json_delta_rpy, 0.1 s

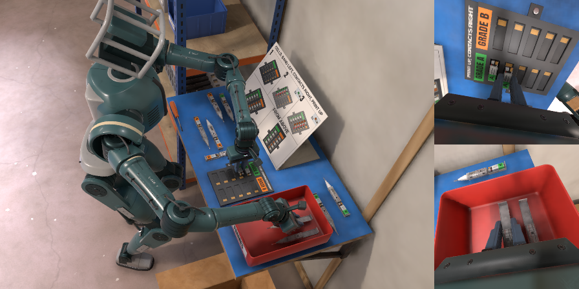R 662 -281 31, 61 27 -74, 41 -91 0, 20. L 447 -87 40, 0 -1 -100, -91 -42 1, 15. Base. Camera 364 -1040 1378, -1 62 -79, 99 8 6

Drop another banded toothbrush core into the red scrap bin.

{"right": {"grip": 0.00}, "left": {"grip": 0.00}}
